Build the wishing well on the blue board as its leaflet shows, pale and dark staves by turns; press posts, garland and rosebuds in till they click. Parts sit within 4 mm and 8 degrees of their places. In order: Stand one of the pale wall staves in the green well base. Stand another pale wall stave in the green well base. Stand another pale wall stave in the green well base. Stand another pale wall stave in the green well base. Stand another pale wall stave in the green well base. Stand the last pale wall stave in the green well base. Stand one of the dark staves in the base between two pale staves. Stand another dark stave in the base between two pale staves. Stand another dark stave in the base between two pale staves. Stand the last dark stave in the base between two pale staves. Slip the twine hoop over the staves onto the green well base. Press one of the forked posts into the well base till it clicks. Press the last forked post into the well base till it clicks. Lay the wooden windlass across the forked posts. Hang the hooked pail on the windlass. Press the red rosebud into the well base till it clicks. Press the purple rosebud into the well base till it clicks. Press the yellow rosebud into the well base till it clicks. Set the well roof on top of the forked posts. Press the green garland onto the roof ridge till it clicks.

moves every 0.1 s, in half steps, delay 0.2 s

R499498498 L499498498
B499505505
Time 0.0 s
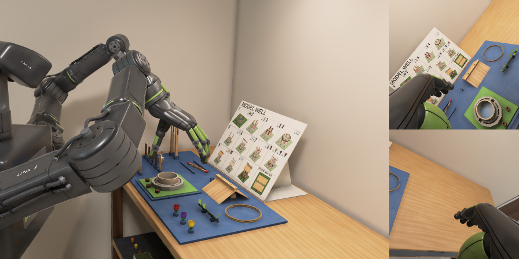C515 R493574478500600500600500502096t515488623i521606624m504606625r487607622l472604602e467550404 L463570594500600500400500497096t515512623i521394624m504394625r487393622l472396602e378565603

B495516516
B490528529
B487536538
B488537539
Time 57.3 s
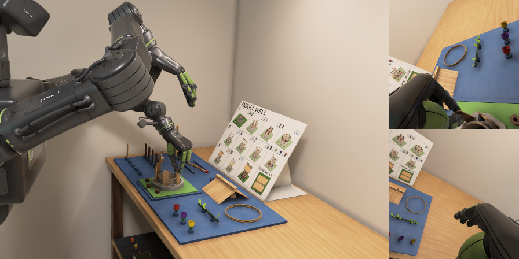C515 R484549511500600500599500515096t515488623i521606624m504606625r487607622l472604602e469525434 L490624589505600497414506550000t515462625i517446626m507457567r491459560l479460554e399558625

Lt500506500m500500505r499500503l500500503
Li500497500m500501503r499500503
Lm500500502l500500502
Lm499500502r500500502
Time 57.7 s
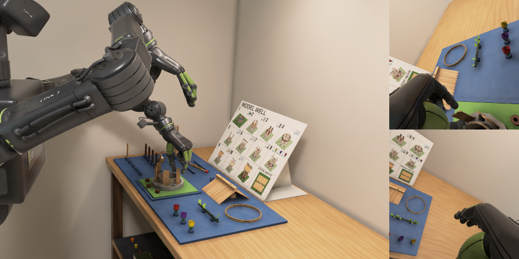C515 R484549511500600500599500515096t515488623i521606624m504606625r487607622l472604602e469525434 L490624589505600497414506550010t515472625i515436626m507457572r490459563l479460557e399558625

Lr500500502
Ll500501501
Lt500499499r500501501
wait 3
L499490498
L497482499t500501500e497490499
L494470499500498500500
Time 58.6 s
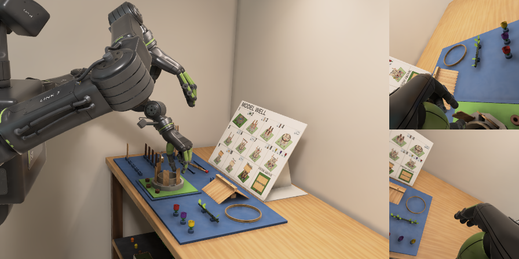C515 R484549511500600500599500515096t515488623i521606624m504606625r487607622l472604602e469525434 L490624589505600497414506550009t515471624i515435626m506457574r490460566l478461559e399558625

L491460504500496500500
L477466524500490500500
L464480544500484500500
L458492553501480502500
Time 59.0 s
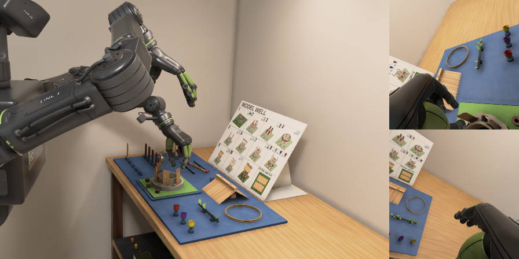C515 R484549511500600500599500515096t515488623i521606624m504606625r487607622l472604602e469525434 L490620589505600497413506549010t515471624i515435626m506457574r490460566l478461559e397556626

L455496555501478502500
L454496558501476502500
L453496556499476503500
L453496556499476503500
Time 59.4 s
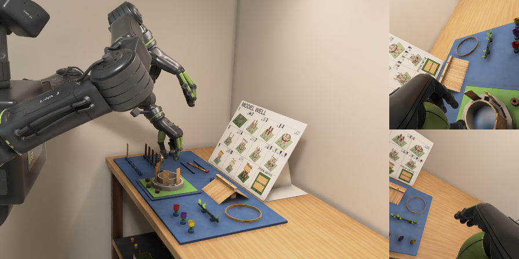C515 R484549511500600500599500515096t515488623i521606624m504606625r487607622l472604602e469525435 L481616601505600498407505535010t515472624i515435626m506457574r490460566l478461559e384559627

L453498559501478502500
L453496556501478502500
L451496558501478502500
L451498558501478502500e450520489
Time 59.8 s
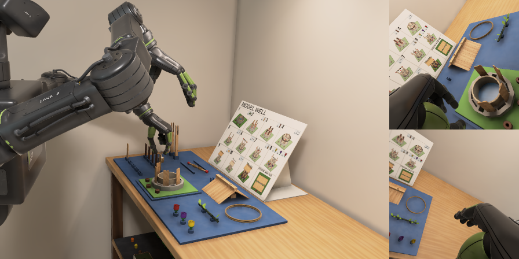C515 R484549511500600500599500515096t515488623i521606624m504606625r487607622l472604602e469525434 L472616613504600498402504520010t515472624i515435626m506457574r490460566l478461559e371562627

L453498556501478502500e456522488
L455496555501476502500
L454498558501476502500
L451502558501478502500
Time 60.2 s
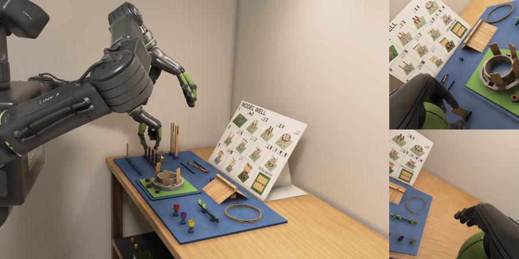C515 R484549511500600500599500515096t515488623i521606624m504606625r487607622l472604602e469525434 L462616626503600499400503503010t515472624i515435626m506457574r490460566l478461559e360566625

L451498558501478502500
L454496558501478502500
L455496560501476502500
L454498558499476503500e479512490
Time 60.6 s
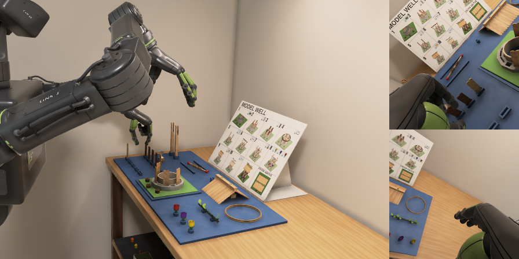C515 R484549511500600500599500515096t515488623i521606624m504606625r487607622l472604602e469525434 L451616641502600500401502484010t515472624i515435626m506457574r490460566l478461559e352568622

L451498558501478502500e482514490
L455500553501480502500e482508490
L461506547501480502500e488504493
L473522532500486500500
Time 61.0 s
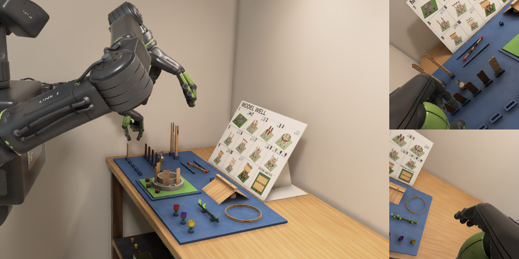C515 R484549511500600500599500515096t515488623i521606624m504606625r487607622l472604602e469525434 L441616654501600500406501467010t515472624i515435626m506457574r490460566l478461559e348571619

L486536516500494500500
L493536504
L498530501
L501520497
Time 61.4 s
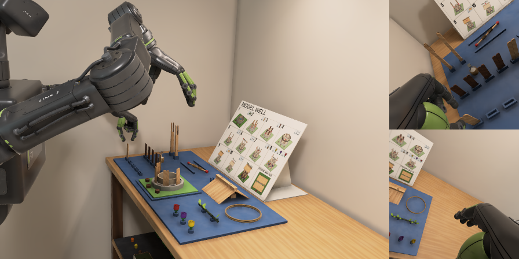C515 R484549511500600500599500515096t515488623i521606624m504606625r487607622l472604602e469525434 L435621662500600500410500457010t515472624i515435626m506457574r490460566l478461559e346571618

L500512496
hold
hold
L499498498
